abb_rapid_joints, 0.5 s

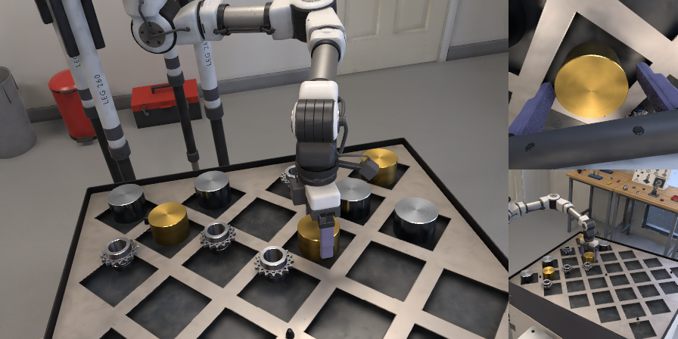R joints -49 94 92 93 88 81 70, 810 11 52, 11 -5 -99, 90 -42 12, 96. Torso joints 682. Base. Camera 1230 -342 676, -66 37 -65, 55 83 -8
MoveAbsJ [-48.8,94.1,92.0,93.1,88.4,81.4,70.4], vmax, fine, tool0;
g_MoveTo 95.5;
Set_torso [681.5];
Set_base [0.0,0.0,0.0];

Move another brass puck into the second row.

MoveAbsJ [-48.8,93.7,92.5,93.3,89.0,80.8,69.7], vmax, fine, tool0;
g_MoveTo 55.5;
